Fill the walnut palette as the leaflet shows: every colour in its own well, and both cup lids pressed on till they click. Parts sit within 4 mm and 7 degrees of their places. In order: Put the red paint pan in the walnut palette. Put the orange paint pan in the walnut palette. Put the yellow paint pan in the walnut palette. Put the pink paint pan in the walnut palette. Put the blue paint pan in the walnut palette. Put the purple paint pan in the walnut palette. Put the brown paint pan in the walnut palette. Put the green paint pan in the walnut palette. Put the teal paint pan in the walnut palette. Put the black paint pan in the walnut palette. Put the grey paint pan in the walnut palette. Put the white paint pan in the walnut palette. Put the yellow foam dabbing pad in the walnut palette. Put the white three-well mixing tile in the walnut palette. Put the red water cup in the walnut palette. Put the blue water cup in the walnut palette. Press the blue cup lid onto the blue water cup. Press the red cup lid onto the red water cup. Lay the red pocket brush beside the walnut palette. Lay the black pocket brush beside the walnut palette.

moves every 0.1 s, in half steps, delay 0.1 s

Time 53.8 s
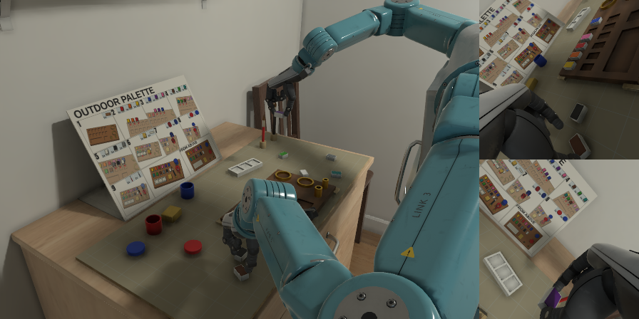C527 R528590503505600504415502553014t515527624i516567625m507545563e609526525 L501625389500600500552500414025t515481624i515425625m506456574e532567298

R482534400494488500500e436514468
R477540404496488501500e436512462
R472548410497488500500e436524459
R469556415496488501500e439534456
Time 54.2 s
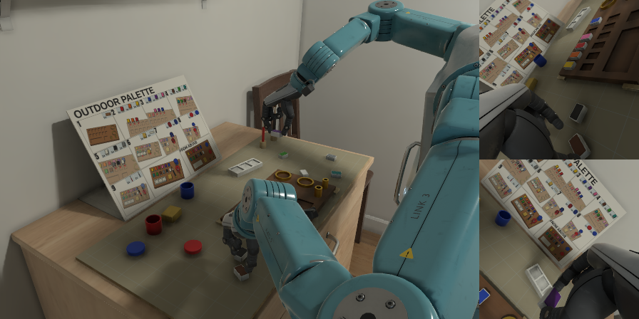C527 R524597481504600501411503546014t515527624i516567625m507545562e596529519 L501625389500600500552500414025t515481624i515425625m506456574e532567298

R469570424494488500500e445550459
R469576435494488500500e453554459
R476580453497490500500e465556465
R482576467499494501500e476552470
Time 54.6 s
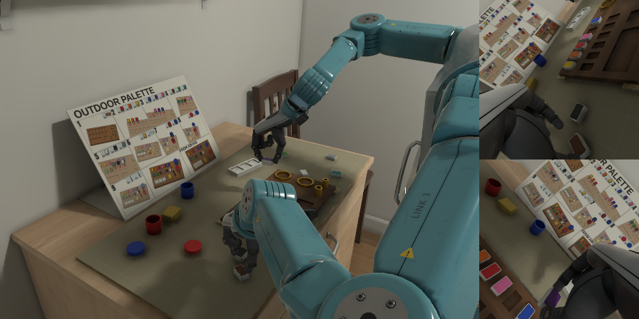C527 R517611465505600498408505538014t515527624i516567625m507545562e584538509 L501625389500600500552500414025t515481624i515425625m506456574e532567298

R490568482e486546480
R494554492e493534487
R499532499t504517495
hold
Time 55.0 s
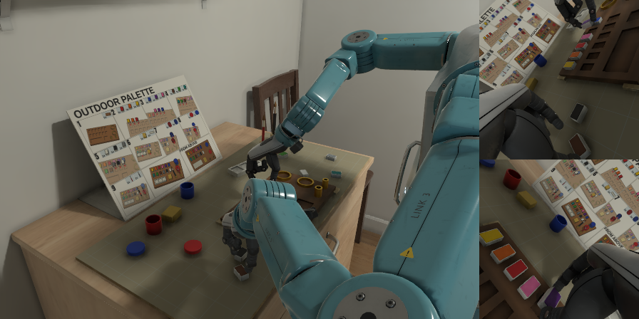C527 R515625460505600498407505535014t515527624i516567625m507545562e580548504 L501625389500600500552500414025t515481624i515425625m506456574e532567298

hold
hold
R501506501500502500500
R501512501500504500500
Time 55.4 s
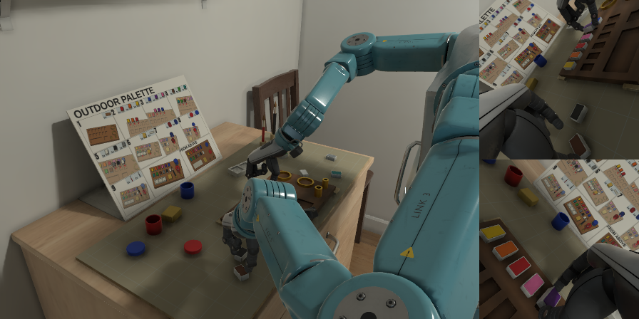C527 R515627460504600498407505535014t517527624i516567625m507545562e580549504 L501625389500600500552500414025t515481624i515425625m506456574e532567298

R501510504
R500506506503502500500
R499506501514500500500
R499508493524500501500
